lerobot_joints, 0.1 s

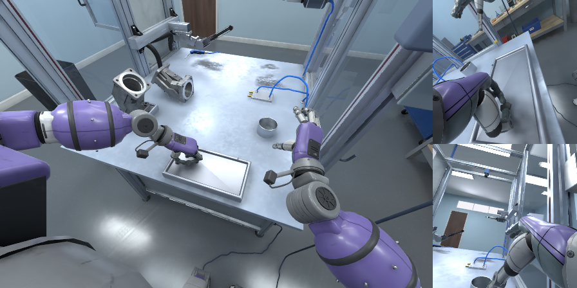R joints 21 34 -49 126 -46 -54 95, 458 -55 195, 78 34 -52, 61 -25 75, 96, tips 15 -12 123, 21 106 124, 4 106 125, -13 107 122. L joints 57 71 -80 108 94 -37 -41, 355 229 22, 0 0 -100, -43 90 0, 6, tips 18 -31 107, 19 -60 109, 6 -44 65, -10 -42 58. Torso joints 541. Camera 74 25 531, 60 21 -77, 33 -94 0
{"right_j1.pos": 21.2, "right_j2.pos": 33.6, "right_j3.pos": -48.7, "right_j4.pos": 126.1, "right_j5.pos": -46.1, "right_j6.pos": -54.1, "right_j7.pos": 95.3, "right_grip.pos": 100, "right_thumb_x.pos": 15.0, "right_thumb_y.pos": -12.0, "right_thumb_z.pos": 123.1, "right_index_x.pos": 21.1, "right_index_y.pos": 105.7, "right_index_z.pos": 124.2, "right_middle_x.pos": 4.0, "right_middle_y.pos": 106.2, "right_middle_z.pos": 125.3, "right_ring_x.pos": -12.5, "right_ring_y.pos": 106.7, "right_ring_z.pos": 121.6, "left_j1.pos": 57.1, "left_j2.pos": 70.9, "left_j3.pos": -79.8, "left_j4.pos": 107.9, "left_j5.pos": 93.6, "left_j6.pos": -36.6, "left_j7.pos": -40.8, "left_grip.pos": 6, "left_thumb_x.pos": 18.1, "left_thumb_y.pos": -30.9, "left_thumb_z.pos": 107.5, "left_index_x.pos": 18.8, "left_index_y.pos": -59.5, "left_index_z.pos": 108.6, "left_middle_x.pos": 6.2, "left_middle_y.pos": -44.4, "left_middle_z.pos": 65.1, "left_ring_x.pos": -9.7, "left_ring_y.pos": -41.5, "left_ring_z.pos": 58.3, "t1.pos": 540.9}

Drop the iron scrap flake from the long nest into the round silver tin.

{"right_j1.pos": 21.2, "right_j2.pos": 33.6, "right_j3.pos": -48.7, "right_j4.pos": 126.1, "right_j5.pos": -46.1, "right_j6.pos": -54.1, "right_j7.pos": 95.3, "right_grip.pos": 100, "right_thumb_x.pos": 14.9, "right_thumb_y.pos": -11.9, "right_thumb_z.pos": 123.1, "right_index_x.pos": 21.1, "right_index_y.pos": 105.6, "right_index_z.pos": 124.3, "right_middle_x.pos": 3.9, "right_middle_y.pos": 106.2, "right_middle_z.pos": 125.3, "right_ring_x.pos": -12.6, "right_ring_y.pos": 106.7, "right_ring_z.pos": 121.6, "left_j1.pos": 57.9, "left_j2.pos": 71.7, "left_j3.pos": -79.2, "left_j4.pos": 109.2, "left_j5.pos": 93.6, "left_j6.pos": -37.7, "left_j7.pos": -39.9, "left_grip.pos": 0, "left_thumb_x.pos": 17.8, "left_thumb_y.pos": -34.5, "left_thumb_z.pos": 105.3, "left_index_x.pos": 19.5, "left_index_y.pos": -53.9, "left_index_z.pos": 105.9, "left_middle_x.pos": 6.2, "left_middle_y.pos": -44.9, "left_middle_z.pos": 64.4, "left_ring_x.pos": -9.7, "left_ring_y.pos": -41.1, "left_ring_z.pos": 58.6, "t1.pos": 541.0}
